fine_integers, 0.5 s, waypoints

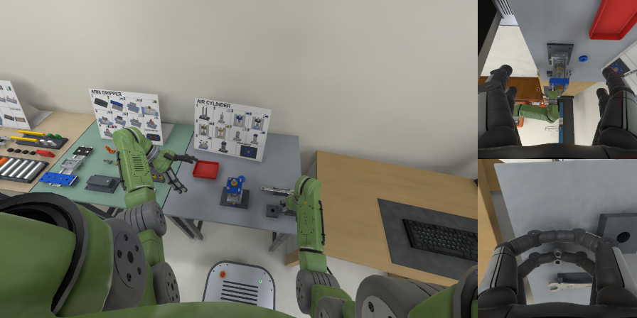R 425 -196 10, 0 0 -100, 0 100 0, 0, tips 18 -5 128, 18 5 129, -18 12 131, -18 -11 131. L 450 280 202, 0 -64 -76, 100 0 0, 126, tips 18 74 147, 18 -74 147, -18 -74 147, -18 74 147. Base. Camera 106 11 838, 58 8 -81, 14 -99 0
42460,-19628,998,-72,-31409,-51,0,1842,-521,12849,1842,455,12858,-1842,1211,13102,-1842,-1136,13100,44956,28031,20150,18183,18140,-6663,12610,1842,7401,14657,1842,-7407,14654,-1842,-7407,14654,-1842,7407,14654,0,0,0

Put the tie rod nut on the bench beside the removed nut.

42389,-19607,576,-37,-31456,-52,2,1842,1164,11452,1842,-2101,10608,-1842,-1886,10457,-1842,1963,10454,44929,28085,20138,18180,18134,-6669,12610,1843,7401,14657,1842,-7407,14654,-1842,-7407,14654,-1842,7409,14653,-1,5,2
